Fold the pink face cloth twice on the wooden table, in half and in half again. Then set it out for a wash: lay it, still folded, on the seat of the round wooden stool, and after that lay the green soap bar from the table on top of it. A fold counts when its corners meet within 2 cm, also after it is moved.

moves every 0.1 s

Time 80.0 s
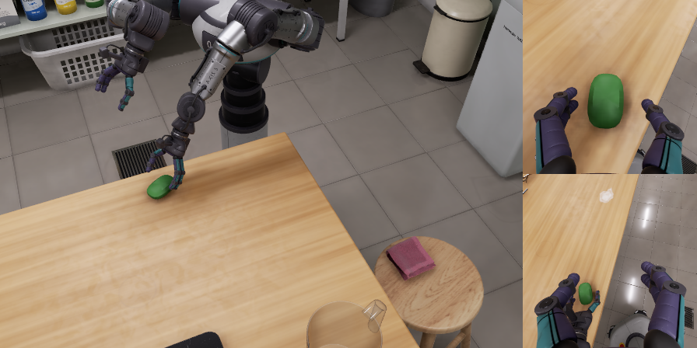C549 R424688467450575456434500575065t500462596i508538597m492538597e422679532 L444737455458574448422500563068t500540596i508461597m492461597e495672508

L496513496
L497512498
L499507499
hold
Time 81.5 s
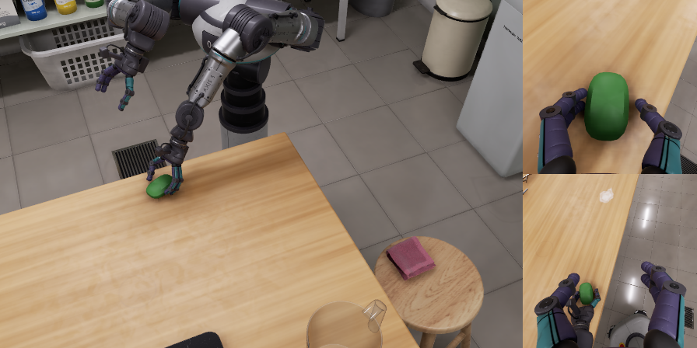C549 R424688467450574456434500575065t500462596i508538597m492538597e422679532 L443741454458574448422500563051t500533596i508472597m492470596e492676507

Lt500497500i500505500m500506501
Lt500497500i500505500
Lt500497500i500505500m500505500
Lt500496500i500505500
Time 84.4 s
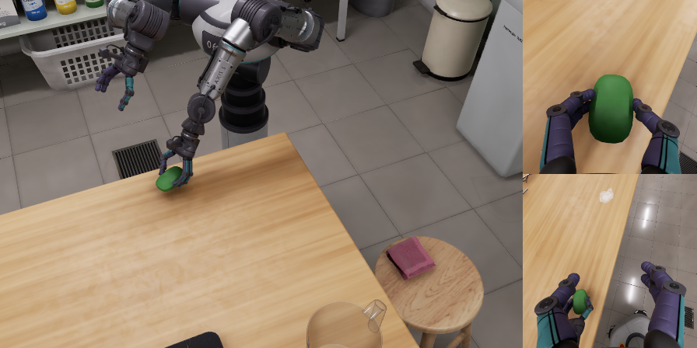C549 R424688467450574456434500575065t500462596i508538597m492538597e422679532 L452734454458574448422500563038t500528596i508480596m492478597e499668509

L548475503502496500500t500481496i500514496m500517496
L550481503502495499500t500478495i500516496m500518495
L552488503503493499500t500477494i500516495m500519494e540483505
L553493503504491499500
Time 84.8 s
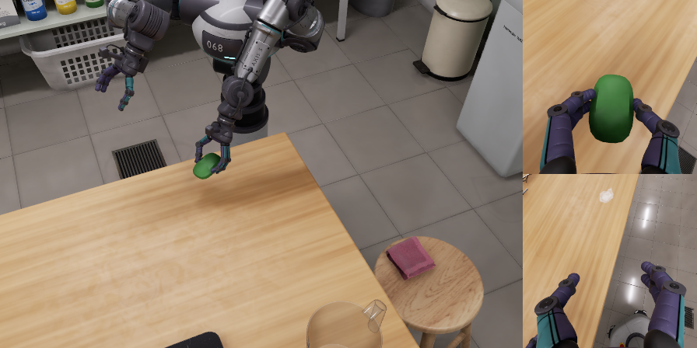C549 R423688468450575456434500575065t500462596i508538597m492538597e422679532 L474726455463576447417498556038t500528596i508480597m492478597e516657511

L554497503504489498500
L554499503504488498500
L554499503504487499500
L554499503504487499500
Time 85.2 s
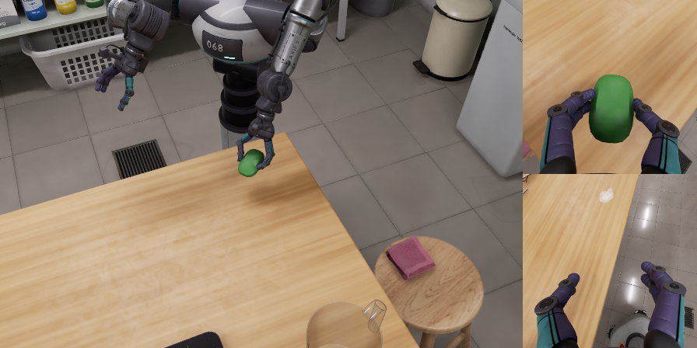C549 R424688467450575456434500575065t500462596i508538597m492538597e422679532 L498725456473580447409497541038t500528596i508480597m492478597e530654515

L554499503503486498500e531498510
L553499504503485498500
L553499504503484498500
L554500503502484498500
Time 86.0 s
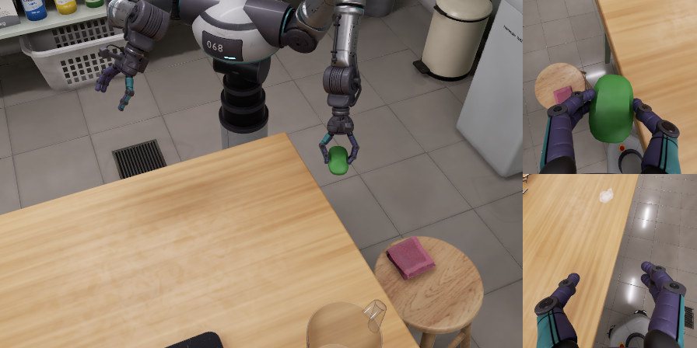C549 R424688468450574456434500575065t500462596i508538597m492538597e422679532 L545727459503584446400500494038t500528596i508480597m492478597e545653523

L549518502498483498500t500484497i500511497m500513497
L545527502498483498500t500483497i500512497m500514497
L539535502498484498500t500484497i500511497
L533540502497485498500t500483497i500512497
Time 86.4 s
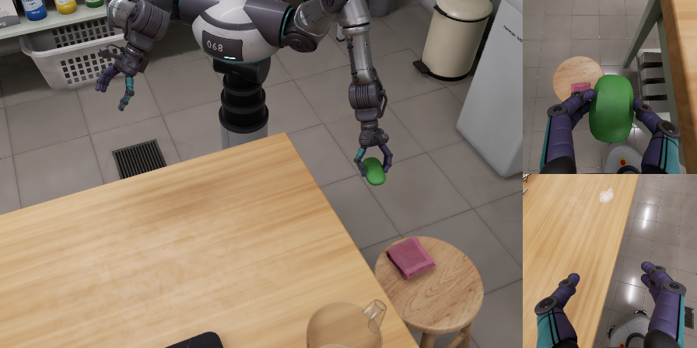C549 R424688467450574456434500575065t500462596i508538597m492538597e422679532 L565738460519583447405502469038t500528596i508480597m492478597e542658512

L528544502496486498500t500484497i500511497e482538455
L526547502496486498500
L524548501496487498500
L524549502496488498500t500482497i500512497
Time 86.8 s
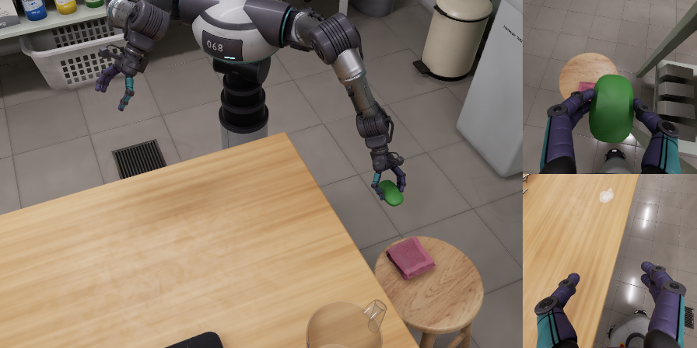C549 R424688467450574456434500575065t500462596i508538597m492538597e422679532 L577758460532579448414502450038t500528596i508480597m492478597e537677495

L524549502496489498500t500480495i500514496m500516495
L523549502496491499500t500478495i500515496m500518495
L523549502497493499500t500477494i500516495e514553495
Re500501500 L524548502498495499500e514554501
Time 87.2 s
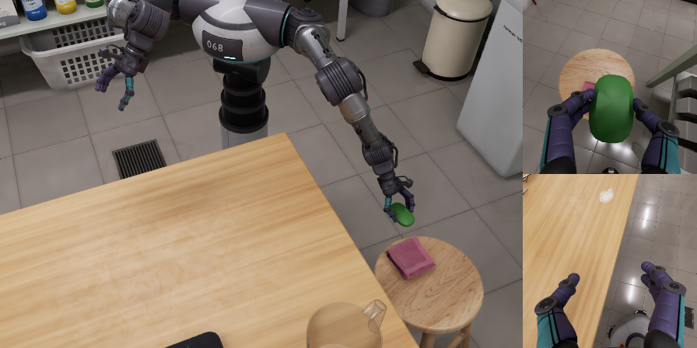C549 R424688467450574456434500575065t500462596i508538597m492538597e422679532 L588780461541575449422500438038t500528596i508480597m492478597e542700489

L524548502499497500500e517552508
L523547503e520551515
L519538503500499500500
L514527502
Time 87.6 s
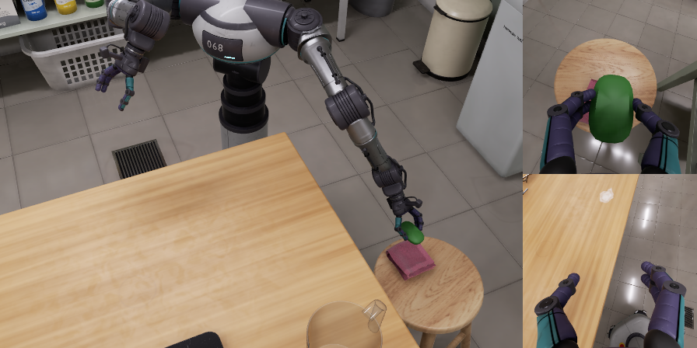C549 R424688467450574456434500575065t500462596i508538597m492538597e422679532 L598800461543575449424500435037t500528596i508480597m492478597e550722495

L508514501
Lt500484497i500511497m500514497
hold
hold
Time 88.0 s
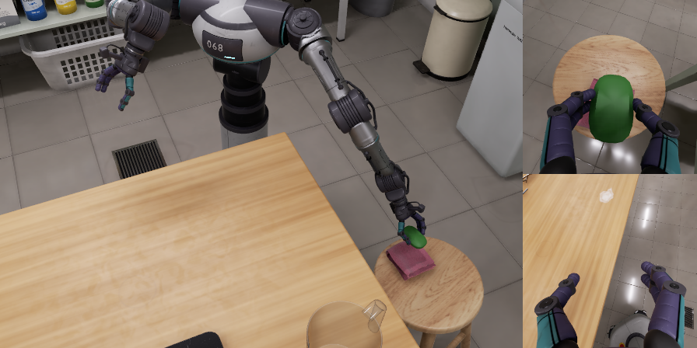C549 R424688467450574456434500575065t500462596i508538597m492538597e422679532 L600803462543574449424500435038t500528596i508480597m492478597e552726497

R500502500e501502500 L500502500e499503499
R500508500e501508500 L500509500e499509499
R500516501e501516500 L500516500e500517500
R500522501e499521500 L500522500e500522501
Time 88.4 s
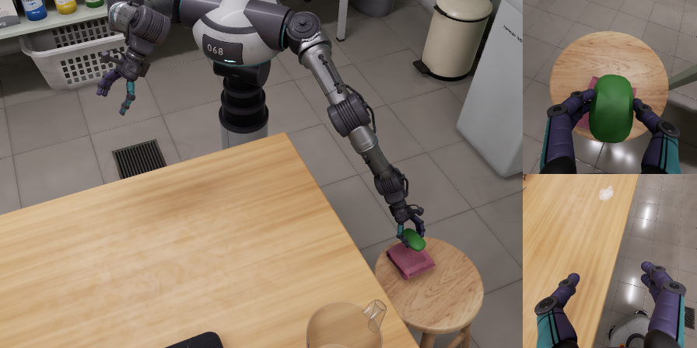C549 R424692467450574456434500575065t500462596i508538597m492538597e422682532 L600807462543574449424500435038t500528596i508480597m492478597e552730497

R500524500e499523500 L500524500e500525502
R500522500e500522500 L500522500e500522501
R500517501e502519500 L499516500e500516498
R500508501e502510500 L500507500e500508498
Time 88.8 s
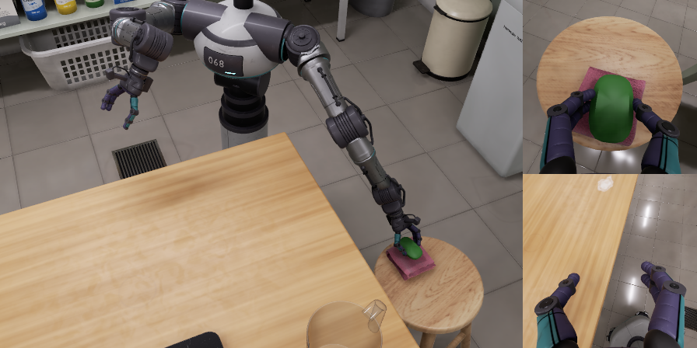C549 R424702468450575456434500575065t500462596i508538597m492538597e422692532 L600817462543574449424500435038t500528596i508480597m492478597e552740497

L500501500
hold
hold
hold
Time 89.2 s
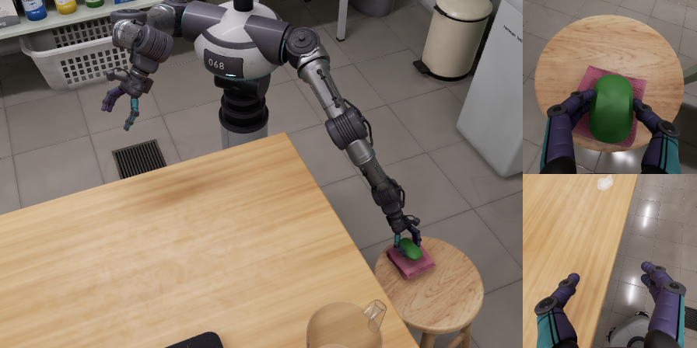C549 R424702468450574456434500575065t500462596i508538597m492538597e422692532 L600817461543574449424500435038t500528596i508480597m492478597e552740497

L501506500
L501512499
L501511499
L500509500
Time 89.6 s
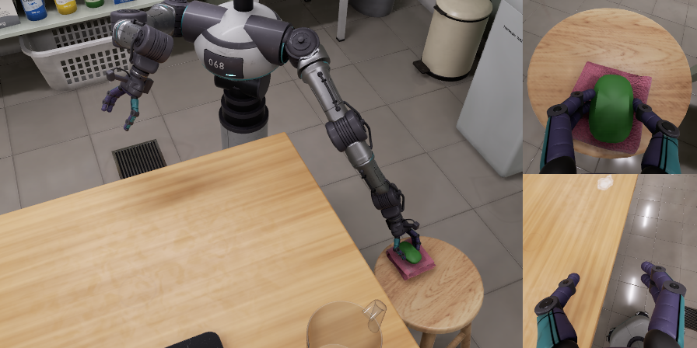C549 R424702468450574456434500575065t500462596i508538597m492538597e422693532 L600821461543574449424500435038t500528596i508480597m492478597e552745500

L500508500
L500507500t500488498i500509498m500511498
L500504500t500496500i500503500m500504500
Lt500501500i500499500m500499500
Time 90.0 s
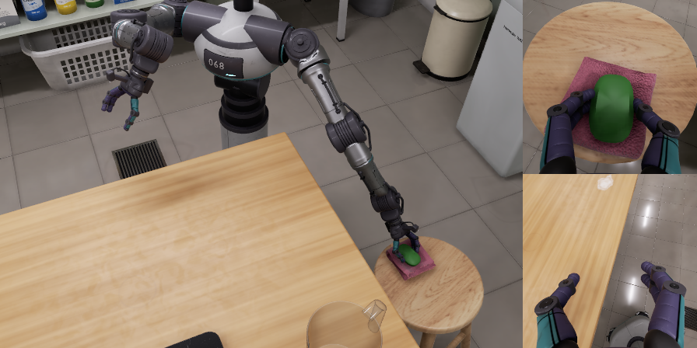C549 R424702468450574456434500575065t500462596i508538597m492538597e422693532 L600824461543574449424500435040t500529596i508479597m492477597e553749502

hold
Li500499500m500499500
Lt500501500i500499500m500499500
Lt500503500i500497500m500497500
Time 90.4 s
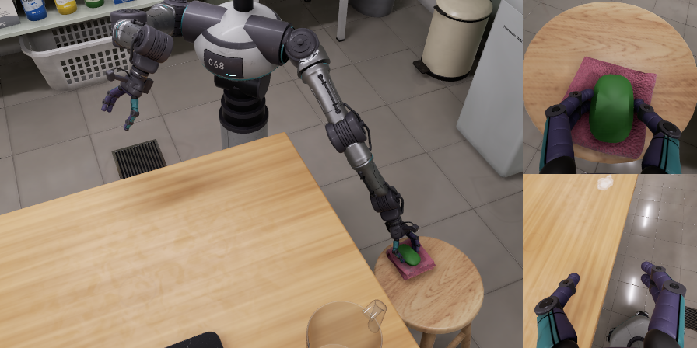C549 R424702468450574456434500575065t500462596i508538597m492538597e422693532 L600824461543574449424500435043t500531596i508478597m492476597e553749503

Lt500507500i500491500m500491499
Li500490500
Lt500503500
Lt500499500m500497500
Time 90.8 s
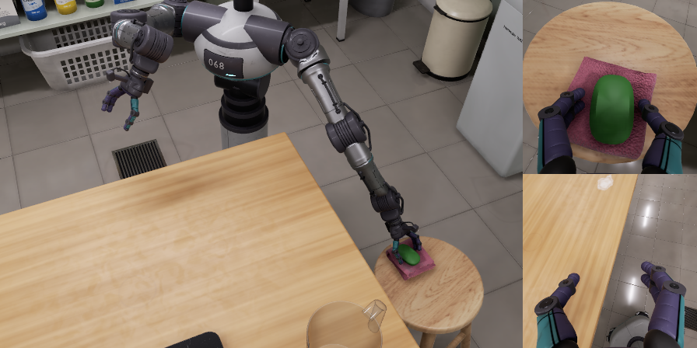C549 R424702468450574456434500575065t500462596i508538597m492538597e422693532 L600824461543574449424500435057t500536596i508468597m492467597e553749503

Lt500498500
Lt500498500
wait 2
L500490500t500501500i500498500m500498500
L499480501
L496472504t500505500i500494500m500495500
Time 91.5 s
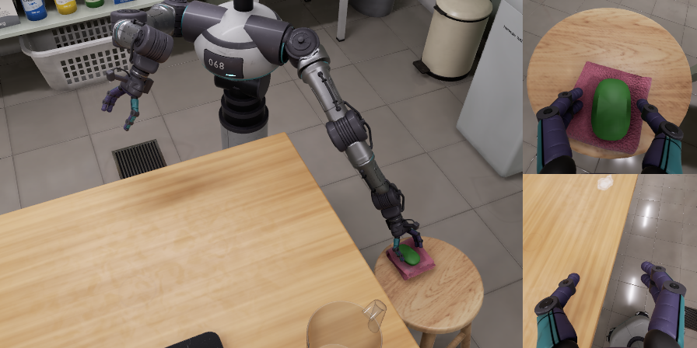C549 R424702468450574456434500575065t500462596i508538597m492538597e422693532 L600820461543574449424500435057t500535596i508466597m492466597e552743499

L494465507t500501500i500498500m500499500
L491459510t500504500i500496500m500496500e492453483
L489456514t500501500i500499500m500499500e488453486
L489454515t500504500i500496500m500496500
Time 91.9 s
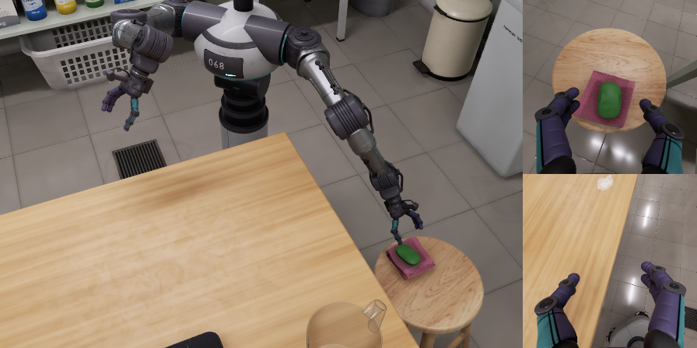C549 R424703468450574456434500575065t500462596i508538597m492538597e422693532 L596803466543574449424500435064t500538596i508462597m492462597e549724492

L489456514t500501500i500499500m500499500
L491465511t500504500i500496500m500496500
L493475508t500506500i500494500m500494500
L496487504t500510500i500491500m500491500
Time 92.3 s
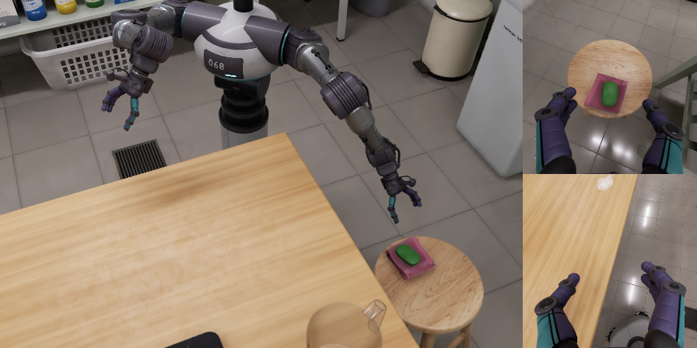C549 R424702468450574456434500575065t500462596i508538597m492538597e422693532 L593787471543575449424500435073t500542596i508458597m492458597e546708491

L499496501i500492500m500492500
hold
hold
hold
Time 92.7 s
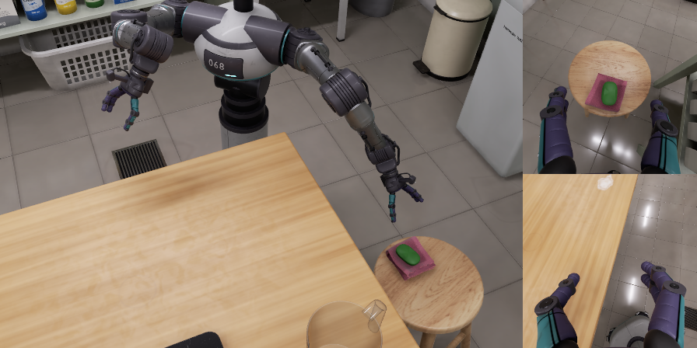C549 R424702468450574456434500575065t500462596i508538597m492538597e422693532 L592786471543575449424500435083t500550596i508450597m492450597e545706491

hold
hold
hold
hold
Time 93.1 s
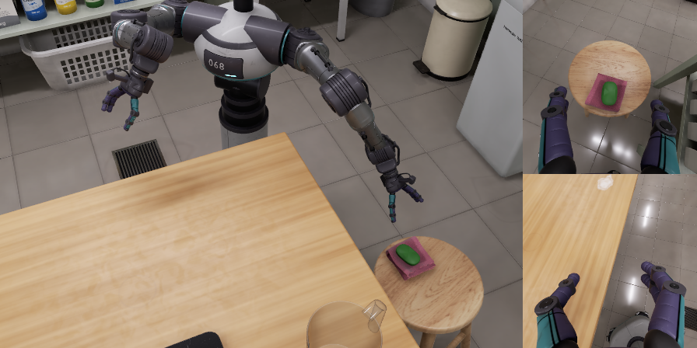C549 R424702468450574456434500575065t500462596i508538597m492538597e422693532 L592786471543575449424500435083t500550596i508450597m492450597e545707491

hold
hold
hold
hold
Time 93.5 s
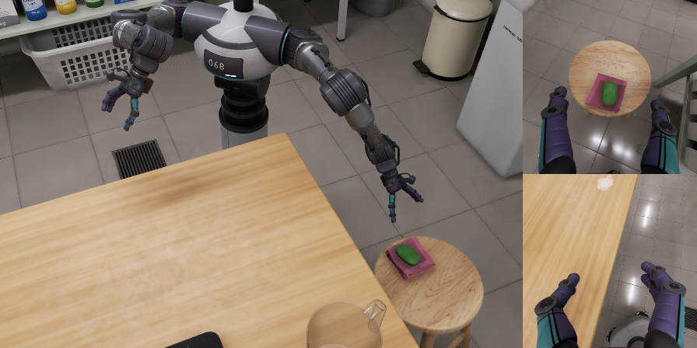C549 R424702468450574456434500575065t500462596i508538597m492538597e422693532 L592786471543575449424500435083t500550596i508450597m492450597e545707491

done
